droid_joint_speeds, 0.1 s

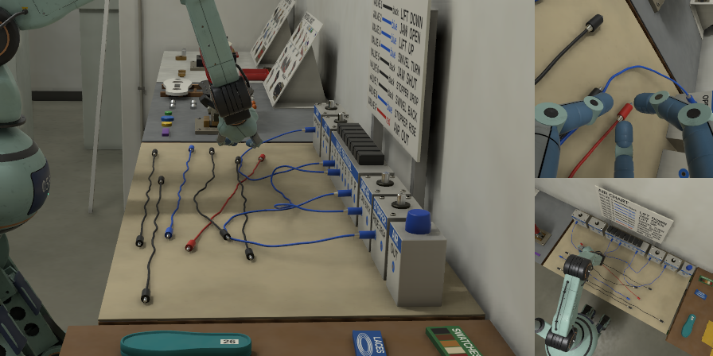R joints -11 49 104 -84 -51 83, 480 302 848, 13 82 -55, 90 14 42, 24, tips 0 -20 147, 17 10 146, -18 10 147. Torso joints 280. Base. Camera 401 -1763 1344, 7 96 -28, 100 -6 2

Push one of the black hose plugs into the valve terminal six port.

[-0.04, 0.25, -0.18, -0.04, -0.03, -0.08, 0.83, 0.000, 0.000, 0.000, 0.000, 0.000, 0.000, 0.000, 0.000, 0.000, 0.000, 0.000, 0.000, 0.00]
